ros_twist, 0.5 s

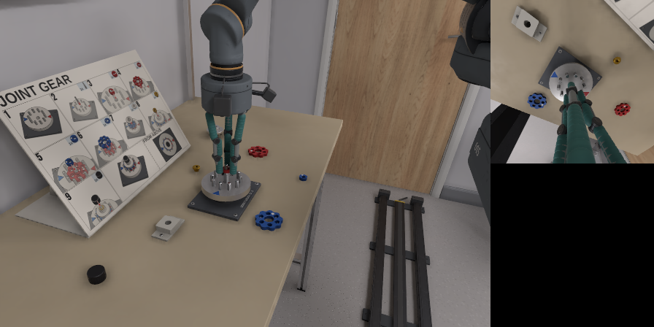R 569 -141 81, 0 1 -100, 97 -23 0, 19. Base. Camera 299 458 464, 31 -81 -50, -93 -37 2

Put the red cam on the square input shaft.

twist: {linear: {x: 0.000, y: 0.000, z: -0.015}, angular: {x: 0.00, y: 0.00, z: 0.00}}
gripper: {position: 0.016}
cmd_vel: {linear: {x: 0.000, y: 0.000}, angular: {z: 0.000}}
